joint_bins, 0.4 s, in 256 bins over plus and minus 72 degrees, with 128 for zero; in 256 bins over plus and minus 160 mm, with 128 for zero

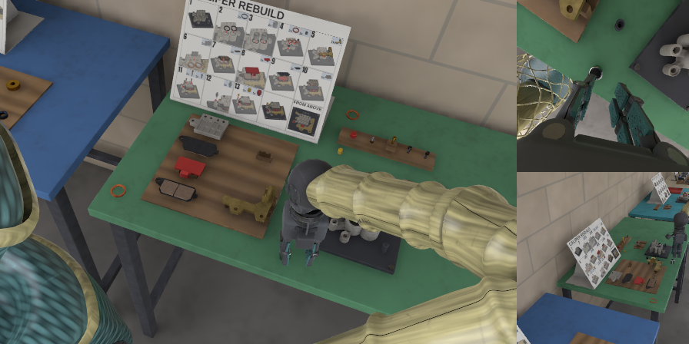R joints 152 40 21 136 112 50 34, 511 -246 68, 1 -1 -100, 45 -90 1, 35. Torso joints 561. Base. Camera -6 -359 971, 57 24 -78, 46 -88 7

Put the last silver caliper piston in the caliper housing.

128 127 129 131 127 127 129 81 128 128 128 128
